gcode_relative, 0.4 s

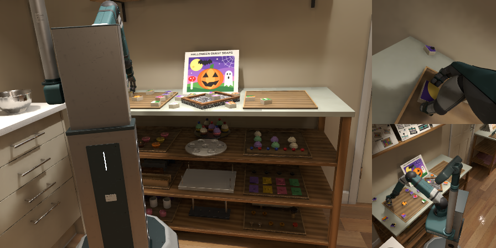R 674 -53 35, 5 24 -97, 90 -44 -6, 53, tips 15 12 125, 21 80 125, 4 81 126. Base. Camera -1274 -235 402, 95 -9 -31, -12 -99 -6

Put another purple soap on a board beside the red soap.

G91 G1 X1.0 Y-0.1 Z7.9 A0.0 B0.0 C0.0 S61.8
M100 (thumb) 0.0 1.6 0.0
M100 (middle) 0.0 -1.3 0.0
